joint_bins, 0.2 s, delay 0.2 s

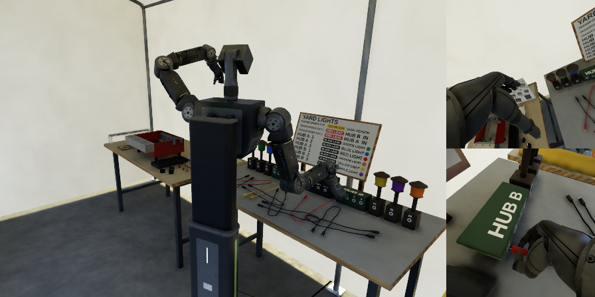R joints 7 11 18 86 -14 -79 112, 471 -443 859, 51 9 -85, -43 -84 -34, 3, tips 12 26 91, 16 45 93, 6 38 53, -8 36 47, -18 35 43. L joints -8 131 34 97 117 -70 29, 479 306 1446, 0 0 -100, -100 0 0, 81, tips 13 10 103, 18 -89 104, 3 -90 105, -11 -90 102, -24 -88 86. Torso joints 870. Base. Camera -1125 -606 1570, 84 46 -28, 48 -88 0

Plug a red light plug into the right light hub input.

128 128 128 129 128 127 128 0 128 128 128 128 128 128 128 128 128 128 128 128 128 128 128 129 128 128 129 128 128 128 255 128 128 128 128 128 128 128 128 128 128 128 128 128 128 128 128 128 128 128
